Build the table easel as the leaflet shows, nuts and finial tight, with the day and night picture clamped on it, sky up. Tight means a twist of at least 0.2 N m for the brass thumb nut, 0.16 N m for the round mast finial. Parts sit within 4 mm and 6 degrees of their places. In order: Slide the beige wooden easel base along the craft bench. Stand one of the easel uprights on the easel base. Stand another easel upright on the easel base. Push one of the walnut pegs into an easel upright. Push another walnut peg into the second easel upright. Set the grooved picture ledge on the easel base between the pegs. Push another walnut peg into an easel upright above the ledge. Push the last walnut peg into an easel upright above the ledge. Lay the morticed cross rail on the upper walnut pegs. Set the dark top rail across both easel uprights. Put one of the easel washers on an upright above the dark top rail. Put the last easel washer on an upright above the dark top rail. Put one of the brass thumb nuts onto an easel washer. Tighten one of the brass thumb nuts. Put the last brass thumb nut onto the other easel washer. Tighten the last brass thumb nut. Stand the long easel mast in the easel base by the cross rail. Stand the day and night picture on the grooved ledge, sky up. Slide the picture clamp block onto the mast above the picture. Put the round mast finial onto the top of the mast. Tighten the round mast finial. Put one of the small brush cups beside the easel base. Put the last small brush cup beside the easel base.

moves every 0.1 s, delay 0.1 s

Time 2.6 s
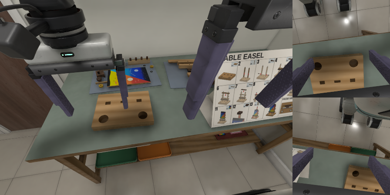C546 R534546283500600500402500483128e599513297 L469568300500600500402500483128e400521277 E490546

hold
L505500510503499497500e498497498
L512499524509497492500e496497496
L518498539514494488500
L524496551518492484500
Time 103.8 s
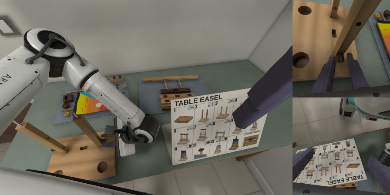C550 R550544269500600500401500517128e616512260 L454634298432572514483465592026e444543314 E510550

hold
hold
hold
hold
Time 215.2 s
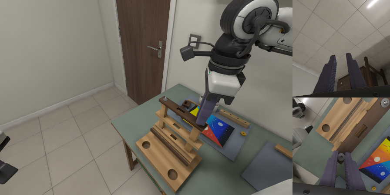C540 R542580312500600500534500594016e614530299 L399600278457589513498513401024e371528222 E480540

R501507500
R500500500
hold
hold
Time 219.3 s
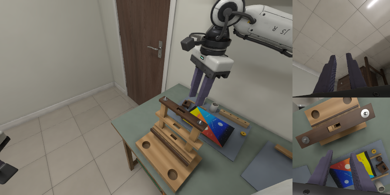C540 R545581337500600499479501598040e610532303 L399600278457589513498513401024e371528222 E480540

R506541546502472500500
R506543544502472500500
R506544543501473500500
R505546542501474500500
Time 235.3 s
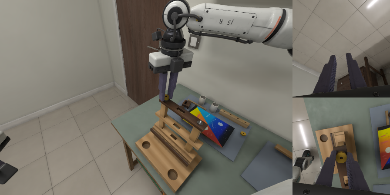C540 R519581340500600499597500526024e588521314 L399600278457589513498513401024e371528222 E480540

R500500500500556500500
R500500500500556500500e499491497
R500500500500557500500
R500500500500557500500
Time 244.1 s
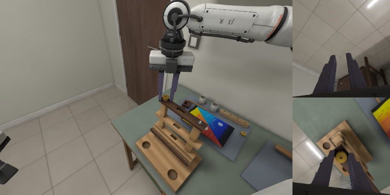C540 R519582340500600499600500500032e588520313 L399600278457589513498513401024e371528222 E480540

R500500500500444500500
R500500500500444500500e500504501
R501500500500443500500
R500500500500443500500
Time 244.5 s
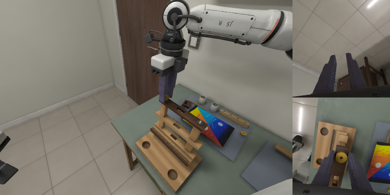C540 R519582340501600499565500576032e588522314 L399600278457589513498513401024e371528222 E480540

R500500501500444500500
R500500500500444500500e500503501
R500500500500444500500
R500500500500443500500
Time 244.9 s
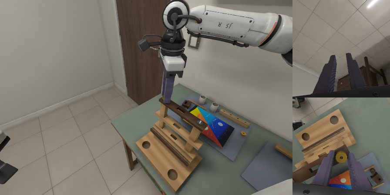C540 R519582340501600500485500599032e588525315 L399600278457589513498513401024e371528222 E480540

R500501500500443500500
R500500500500444500500e500504501
R500500500500444500500
R500500501500443500500
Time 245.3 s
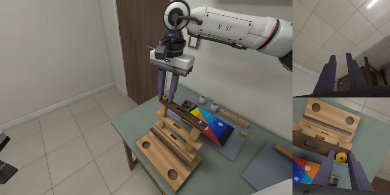C540 R519582340500600501415500553032e588527315 L399600278457589513498513401024e371528222 E480540

R500500500500443500500e499503501
R499500500500444500500
R499500500500444500500
R500500500500443499500
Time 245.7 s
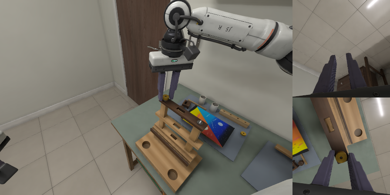C540 R518582341499600501405499470032e588529316 L399600278457589513498513401024e371528222 E480540

R500500500500447499489e499502501
R500500500500468500500
R500500500500489500500
hold
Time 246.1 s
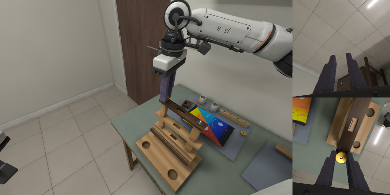C540 R518582340499600500439500421024e588531316 L399600278457589513498513401024e371528222 E480540

hold
R500500500500500500496
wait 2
R500500500500524500500
R500500500500548500500
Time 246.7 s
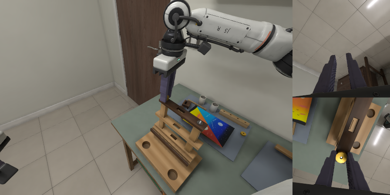C540 R518582340500600500436500423024e588531316 L399600278457589513498513401024e371528222 E480540

R500500500500556500500e501493498
R500500500500557500500
R500500500500557500500
R500500500500556500500
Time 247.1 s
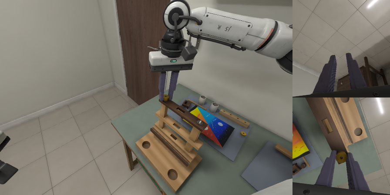C540 R518582341500600501400500497024e588528316 L399600278457589513498513401024e371528222 E480540

R500500500500556500500
R501500500500557500500e501494498
R501500500500557500500
R500500500500557500500
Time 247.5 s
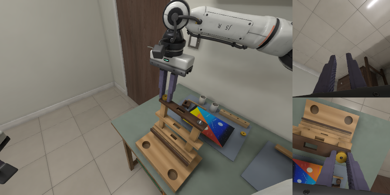C540 R519582341500600500433500574024e588527315 L399600278457589513498513401024e371528222 E480540

R500500499500557500500
R500500499500556500500e501493498
R500500500500556500500
R500500500500557500500
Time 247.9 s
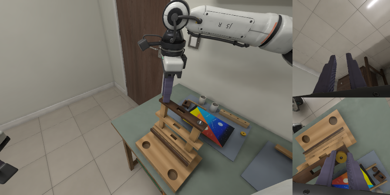C540 R519582340501600500512500599024e588525315 L399600278457589513498513401024e371528222 E480540

R500500500500557500500
R500500500500557500500e501493497
R500500499500557500500
R500500499500556500500
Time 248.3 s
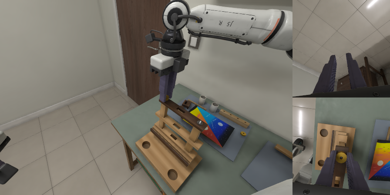C540 R519582340500600500584500555024e588522314 L399600278457589513498513401024e371528222 E480540

R500500500500556500500
R500500500500557500500e499492498
R499500500500557500500
R499500500500556500500
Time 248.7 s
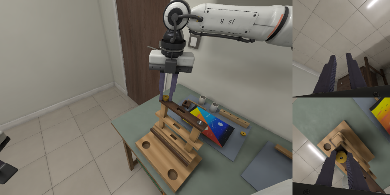C540 R519582340500600500596500472024e588520313 L399600278457589513498513401024e371528222 E480540

R500500500500556500500
R500500500500557500500e499492497
R500500500500557500500
R500500500500553500515
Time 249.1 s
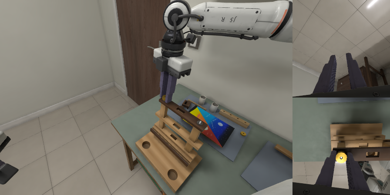C540 R518582340499600500541500409024e588517312 L399600278457589513498513401024e371528222 E480540

R500500500500533500508
hold
hold
hold
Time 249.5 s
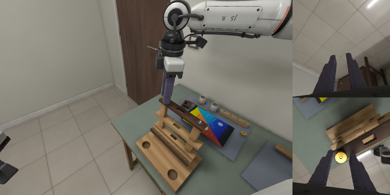C540 R518582340499600500503500400039e588515311 L399600278457589513498513401024e371528222 E480540

hold
hold
hold
R500500500500476500500
R500500500500452500500e499504502
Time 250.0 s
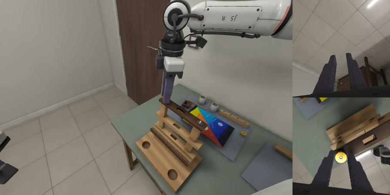C540 R518582340500600500508500400032e588515312 L399600278457589513498513401024e371528222 E480540

R501501500500444500500
R500500500500444500500
R500500500500444500500
R500500500500443500500
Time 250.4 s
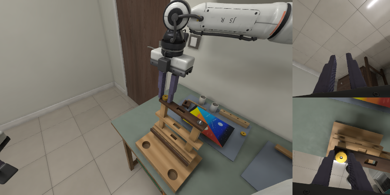C540 R518582340500600500580500439032e588518313 L399600278457589513498513401024e371528222 E480540

R500500500500443500500e499504502
R500500500500444500500
R500500500500444500500
R500500500500443500500
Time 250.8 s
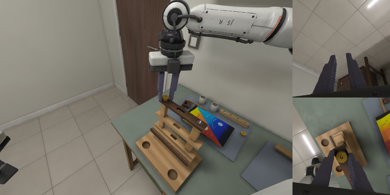C540 R518582340500600499598500521032e588521314 L399600278457589513498513401024e371528222 E480540

R500500500500443500500e500504501
R501500500500444500500
R500500500500444500500
R500500500500443500500
